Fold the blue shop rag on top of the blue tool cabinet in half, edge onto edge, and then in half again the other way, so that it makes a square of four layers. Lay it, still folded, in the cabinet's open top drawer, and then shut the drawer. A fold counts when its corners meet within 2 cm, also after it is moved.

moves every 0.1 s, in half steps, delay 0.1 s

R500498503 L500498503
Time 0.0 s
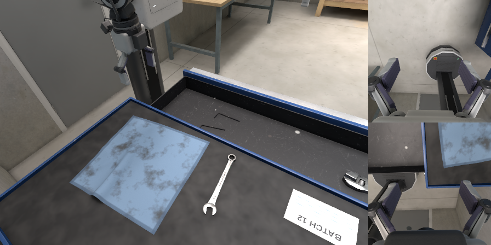C545 R461580383500600500441500419096e391496402 L620575485500600500441500419096e561493529

R511500488500516500500
R532506463500542500481
R554512440500562500500
R572514423498570501460
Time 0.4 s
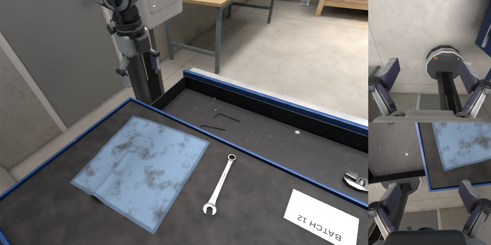C545 R465581378500600501428500431088e396492402 L620574485500600500441500419096e561493529

R583516409497572500473
R587518401499570498466 L498500504
R588522396497570497500
R590526398497570497482
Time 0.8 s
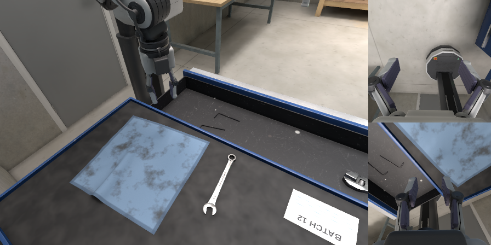C545 R482585360499600501404499472032e426487401 L621575485500600500441500419096e561493529

R586534403496572498500
R576544417496570498500
R560550435496570498500
R542550453496570498500
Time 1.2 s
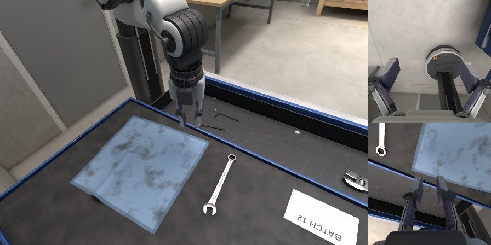C545 R498593342499600501402499520024e452500397 L620575485500600500441500419096e560492529

R522534474497554497500
R508516491497528497500
R500500500499508498500
R498496504
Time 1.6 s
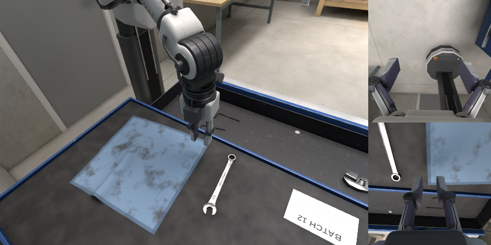C545 R503599336500600500412500548024e460511395 L620575485500600500441500419096e560492529

hold
hold
hold
R497496505
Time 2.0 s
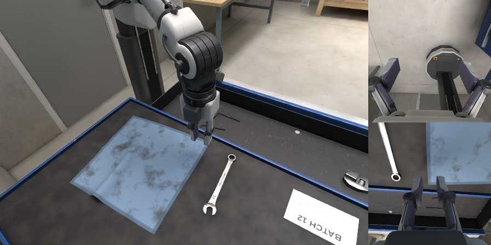C545 R503599336500600500412500548024e460512395 L620575485500600500441500419096e560492529

hold
R497494505
hold
hold
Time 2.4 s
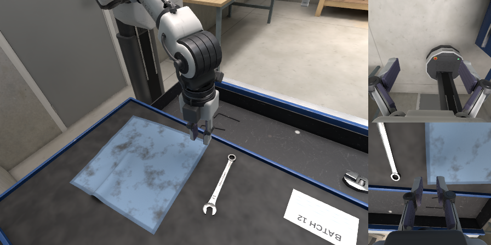C545 R502599337500600500412500548024e460511395 L620575485500600500441500419096e560492529

R498502504
R500528503500502500500
R500554503500504500500
R498564501498504501500
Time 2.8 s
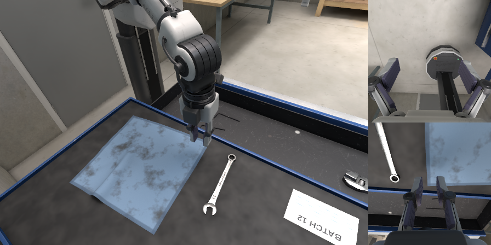C545 R502602337500600500413500549024e460512395 L620575485500600500441500419096e560492529

R500554500497504500500
R498540501
R498530504499502498492
R495514507500500500500
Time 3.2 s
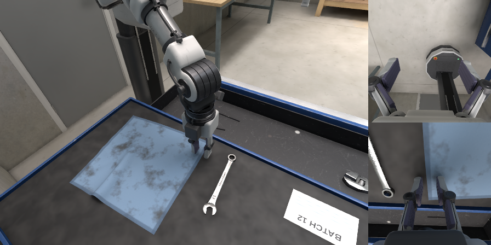C545 R502613336500600500414500551024e463519394 L620575485500600500441500419096e560492529

R492510509500500500488
R491508508
R492508506500500500495
R491508508
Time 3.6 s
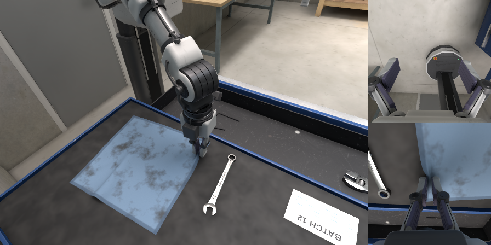C545 R501613337500600499414500551006e462519393 L620575485500600500441500419096e560492529

R489508509
R491506508
R492504506
hold
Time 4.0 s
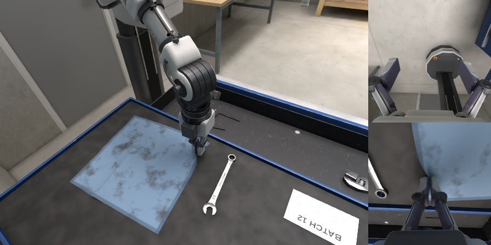C545 R501613338500600499414500551003e461518393 L620575485500600500441500419096e561492529

hold
hold
R489484506501500502500
R485464510504500505500
R477438513504500505500
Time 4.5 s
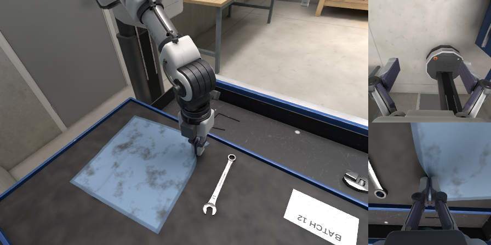C545 R500613338499600500414500551003e461517393 L620575485500600500441500419096e560492529

R474422519504500505500
R466412525504498505500
R460414530505498506500
R451418535505500506500
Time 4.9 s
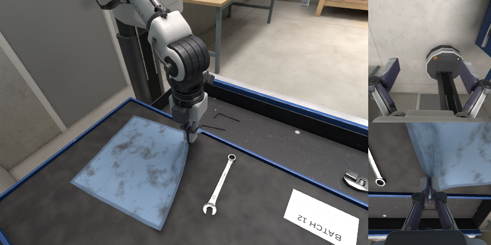C545 R495599341497600502414496550003e454507395 L620575485500600500441500419096e560492529

R442428540504500507500
R432444546504500507500
R423460551505500506500
R415480551505500506500
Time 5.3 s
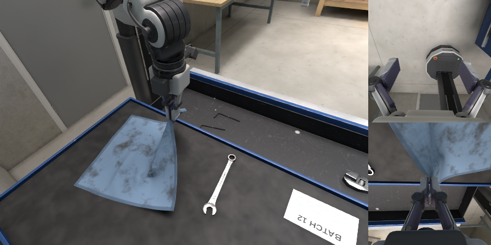C545 R484586348493600504414492550003e441495398 L620575485500600500441500419096e560492529

R413496551506500508500
R416518549506500508500
R422536546506500508500
R432548543505498506500
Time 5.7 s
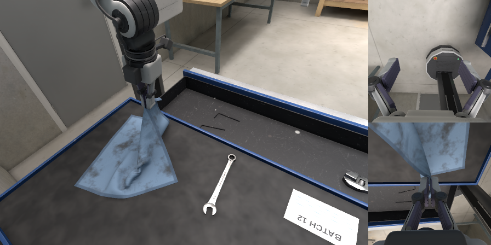C545 R470584356490599507414488549003e421492398 L620575485500600500441500419096e560492529

R442550537504498507500
R453544531504500507500
R464534522505500506500
R479520515504500505500
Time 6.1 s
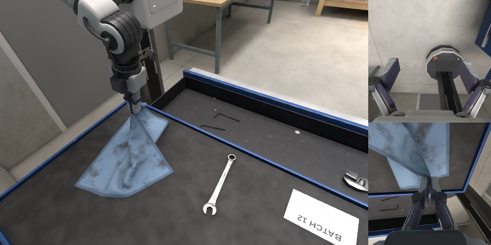C545 R457593363486599510414483548003e407500395 L620575485500600500441500419096e561493529

hold
hold
hold
hold
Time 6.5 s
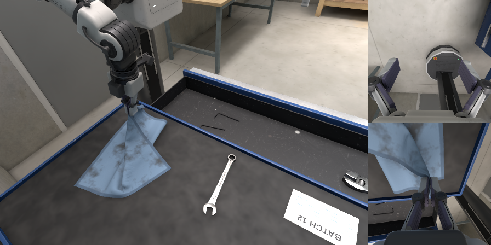C545 R454597365484598512415480548003e405502394 L620575485500600500441500419096e561493529

hold
R488514510500496500500
R477530516502492499500
R468546521502490499500
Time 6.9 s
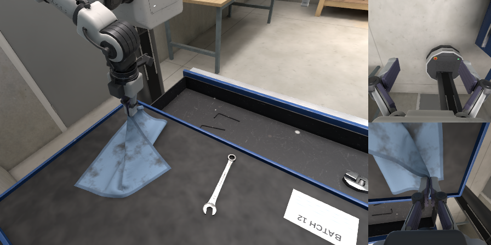C545 R453599366484598512414480547003e404503394 L620575485500600500441500419096e561493529

R466548518502490499500
R470544517502490499500
R477534513502490499511
R483516511
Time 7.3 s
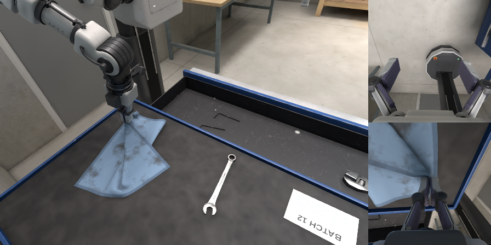C545 R447609368484598512410481540003e396512392 L620575485500600500441500419096e561493529

R488500507500498500513
R491490508
R492484506
R497466503500498500500
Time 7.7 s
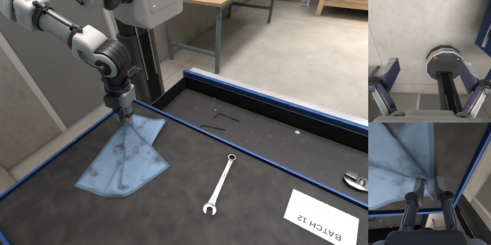C545 R445609369484598512410481539019e391517392 L620575485500600500441500419096e561493529

R503446495500492500500
R518432472501472494500
R535432448501452489503
R555450419501442486500
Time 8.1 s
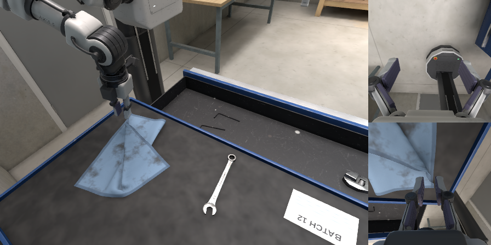C545 R447599365486598510405483527019e391513393 L620575485500600500441500419096e561493529

R568474400501440486504
R577492385499438486500
R577498385496438485500
R571506395496438485500
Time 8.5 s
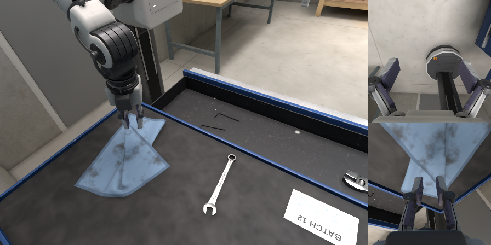C545 R461594345491599507401492486023e415501393 L620575485500600500441500419096e561493529

R563514407494438487500
R548526427493438488500
R534534446493440488500
R517526473494460492500
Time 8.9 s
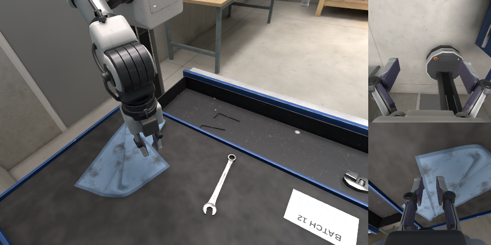C545 R473598328497600502415499447023e437509390 L620575485500600500441500419096e560492529

hold
hold
hold
hold
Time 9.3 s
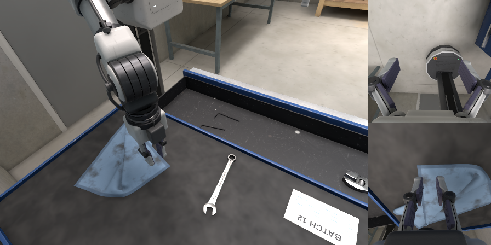C545 R474601325499600500423499437023e440512389 L620575485500600500441500419096e560492529

hold
R513520515
R524542527500500497500
R522552526
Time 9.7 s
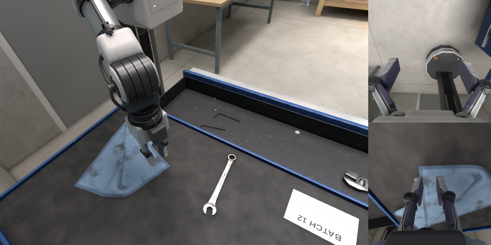C545 R475602326500600500422499437023e440513389 L620575485500600500441500419096e561492529

R510546515
R501538507500498500500
R498530504500498500492
R496514501
